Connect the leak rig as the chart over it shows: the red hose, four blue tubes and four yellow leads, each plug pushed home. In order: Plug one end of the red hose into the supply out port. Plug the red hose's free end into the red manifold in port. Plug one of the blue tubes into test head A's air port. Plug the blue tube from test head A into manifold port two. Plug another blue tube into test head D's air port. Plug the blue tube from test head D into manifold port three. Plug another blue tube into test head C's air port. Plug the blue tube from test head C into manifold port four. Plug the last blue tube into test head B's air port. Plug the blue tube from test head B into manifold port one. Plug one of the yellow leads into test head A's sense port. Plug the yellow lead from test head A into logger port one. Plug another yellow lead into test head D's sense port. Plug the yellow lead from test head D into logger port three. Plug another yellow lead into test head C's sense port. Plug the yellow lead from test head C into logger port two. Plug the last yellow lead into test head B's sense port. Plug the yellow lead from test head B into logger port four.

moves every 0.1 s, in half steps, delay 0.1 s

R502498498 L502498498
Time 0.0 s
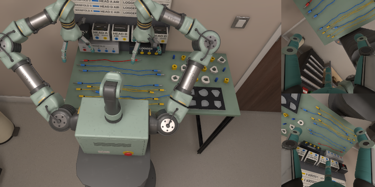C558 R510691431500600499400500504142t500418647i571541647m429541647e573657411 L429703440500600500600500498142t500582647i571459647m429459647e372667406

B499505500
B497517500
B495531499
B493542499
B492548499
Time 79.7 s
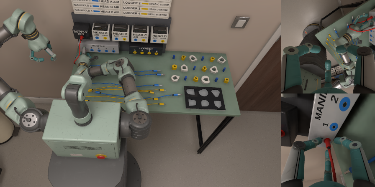C558 R419775501489525596484595473038t500473646i523513647m476514647e488728432 L392718438517598499503500600044t500530633i526485633m474485632e330688401

Rm499501500
R504494496m501500500
R509476487500500502500m502499499
R518458478496502504500m502498499
R533450472493506507500m502498499
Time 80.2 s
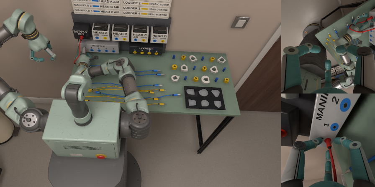C558 R419774500489525596483595473040t500473647i523513647m474516647e489728432 L392718438517598499503501600044t500530633i526485633m474485632e330688401

R549456469487508509500m502498500
R563464467482512516500m502498500
R567472465476514521500e565478509
R562476457472518523500m502499500
R551478450471518525500
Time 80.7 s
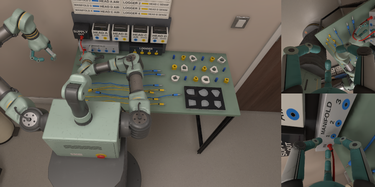C558 R431766495494536593471588463037t500473647i523513647m477513646e501723435 L392718439517598499503501600044t500530633i526485633m474485632e330688401

R540478441471518527500
R529478435471516529500
R529480437469518531500m499501500
R527490449467518530500
R525492455467520530500
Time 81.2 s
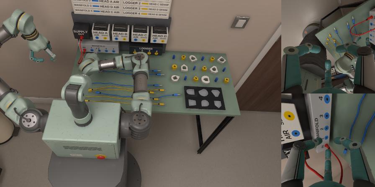C558 R438763484498554584451573452036t500473647i523513647m478513646e510720435 L392717437517598499503500600044t500530633i526485633m474485632e330687401

R525492455467520528500
R525488451467520528500
R528486447467520528500
R533486448467520528500
R535486452467520526500
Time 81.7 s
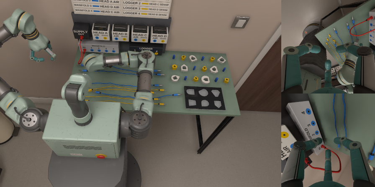C558 R444762472495574567428544446037t500473647i523513647m478513646e517717435 L392718438517598499503501600044t500530633i526485633m474485632e330688401

R535488454467520526500
R535490454467520528500 L508500499t500498500i496502500m503502500
R535492454467522528500 L542512501500498502500t500490500i489506500m510506500
R535494454467520528500 L583524501502496504500t500488500m510506500
R541494453467520528500 L613534502503496506500t500497499i497501498m502501499
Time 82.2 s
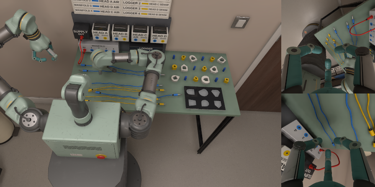C558 R451760463488586550415517450037t500473647i523513647m478513646e528714433 L394719438517598499502500600037t500527633i522487633m477487633e331688402

R551494452467520528500t500496500i503502500m496502500 L623536501503496508500t500494496i492505494m508504494
R563494451469518526500t500489500i509506500m490506500 L627538498503496508500t500499500i498501500m502501500
R575494450472516523500 L626536496503496506500t500498501m502501502
R593494448474516521500 L626538494503496506500t500501501i500500501m500500501
R609492446476516521500 L624538495503496506500t500494497i491505495m509505495
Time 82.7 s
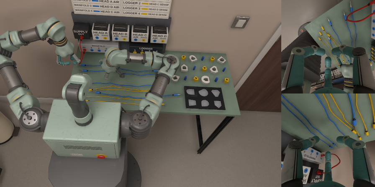C558 R464760451475592530408486464056t500463647i531518647m469518646e546715428 L422728439511599501499499600020t500519632i515491632m485491632e348688419

R621490443476514519500 L624538497503496506500t500498500i498501499m502502499
R626490440476514519500 L623540503505496506500t500495498i495503497m506503497e621518555
R626490440476514519500 L610542516505496506500t500502502i505497503m495497503e614524546
R624492440476514519500 L594548532503496506500i505497503
R623492443478512518500 L568554555502496504500m495497503
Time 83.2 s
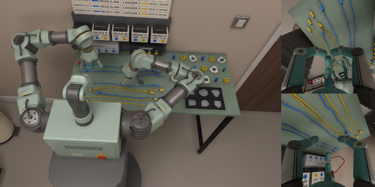C558 R490758439464592517408467479059t500463647i532519647m468519646e574717408 L448737441506600504496496600013t500516631i512493630m488493630e374691433

R621494445478514518500 L548562575502496504500
R621494447478514518500 L534566591
R621494449476514519500 L527566600502498504500
R621494449476514519500 L525566604504498504500
R613496450478512518500 L525566602
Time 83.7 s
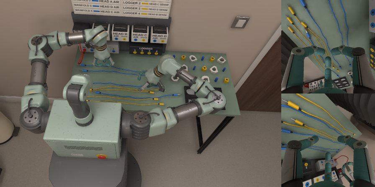C558 R517757427451587506413452495059t500463647i532519647m468519646e594717377 L459751459502600504494496600019t500518632i515491632m485491632e389698437

R579498463485508512500 L524570594504498502500
R538498480 L521574582502498502500
L515580569
L508584559
L503586548
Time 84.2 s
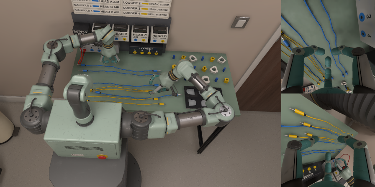C558 R530757421446584501416446503059t500463647i532519647m468519646e598715360 L464766477500600505492495600019t500518632i515491632m485491632e402707439

R498496498500500500500 L498580538
L498554522
L497526510
hold
hold
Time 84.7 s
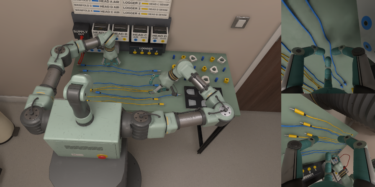C558 R530757421446584501416446503059t500463647i532519647m468519646e598715360 L465781485500600506493494600019t500518632i515491632m485491632e407716439

hold
hold
R498498498
R496498498 L496496496
R494500499 L494496497
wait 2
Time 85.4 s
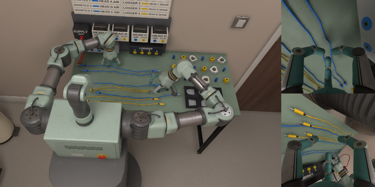C558 R530757422446584501416446503059t500463647i532519647m468519646e598715360 L464781485500600506493494600019t500518632i515491632m485491632e407716439

hold
L498518498
L498538502
L500552502500502500500
R498496498 L500548502
L500540500
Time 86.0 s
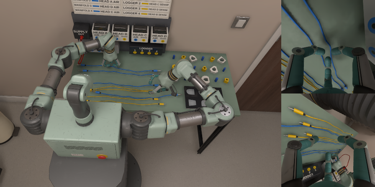C558 R530757421446584501416446503059t500463647i532519647m468519646e598715361 L464785485500600506493494600019t500518632i515491632m485491632e408720439

L498530500
L498518498
hold
hold
Lt500496500i497502500m503502500
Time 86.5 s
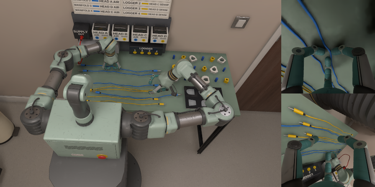C558 R530757421446584501416446503059t500463647i532519647m468519646e598715361 L464793486500600506493494600019t500518632i515491632m485491632e409724438

Lt500495500
Lt500495501i496502501m504502501
Lt500496500i497502501m504502501
Lt500495500i496502501m504502501
Lt500495499i496502500m504503500
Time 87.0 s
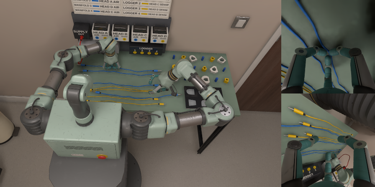C558 R530757421446584501416446503059t500463647i532519647m468519646e598715361 L464793486501600506493494600008t500512633i511494632m489494633e409724438

Lt500495499i496502500m504503500
Lt500500499i495503500m505503500
Lm500501500
Li495503499
Li495503499m499500499
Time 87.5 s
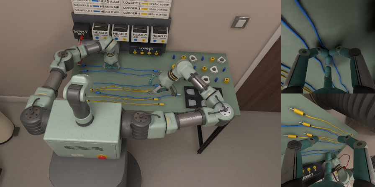C558 R530757421446584501416446503059t500463647i532519647m468519646e598715361 L464793486501600506493494600003t500512634i506496633m491495633e409724438

L498496496i499501499m501501499
L497474490t500497498i497502497m504502498
L499446486t500495497i495503496m506504497
L498412480500502500500m505503497
L499392476
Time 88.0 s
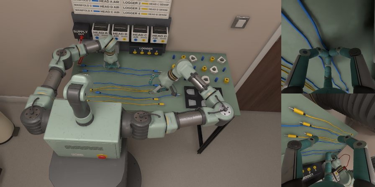C558 R530757422446584501416446504059t500463647i532519647m468519646e598715361 L464789485500600506494494600001t500511633i505497633m493495632e408722438

L499380474498502500500
L499372474498502500500e496424498
L497368472496504500500t500495497e495424494
L495364470
L495364468
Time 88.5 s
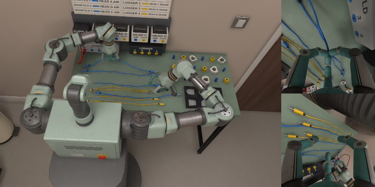C558 R530757422446584501416446504059t500463647i532519647m468519646e598715360 L465761480501600505496495600001t500511633i505496633m494496632e404706439

L495364468498502500500
L497366470496504500500
L497366472
L499366472
L499366468498502500500
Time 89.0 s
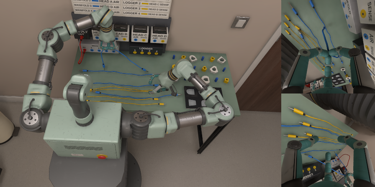C558 R530757421446584501416446503059t500463647i532519647m468519646e598715361 L464732474500600503498497600001t500511633i505496633m493496632e404686435

L496376460498504500500
L493392450
L489418437498502500500
L488442423496502500500
L486466411m504502497e465484492
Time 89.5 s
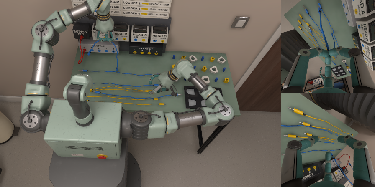C558 R530757421446584501416446503059t500463647i532519647m468519646e598715361 L464709464500600502500498600001t500511633i505496633m493496632e405669428

L488484403
L487492399498502500500
L485494397
L485492397498502500500
L485494399
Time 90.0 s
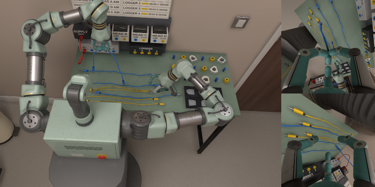C558 R530757422446584501416446503059t500463647i532519647m468519646e598715361 L461706443500600501501499600001t500511633i505496633m493496632e396666426

L488500411498502500500
L490506425
L492518445
L494530462
L498540480
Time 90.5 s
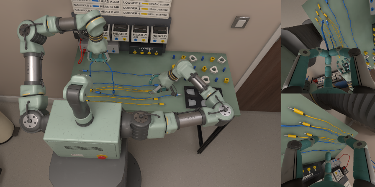C558 R530757421446584501416446503059t500463647i532519647m468519646e598715361 L459707426500600501502499600001t500511633i505496633m493496632e392667427

R494500499500500502500 L501542490
R476518499501500510500 L508538495498500500500
R456536501500500520500 L516530496e520530516
R440550502501500528500 L528518497
R436552505501500532500 L538508496
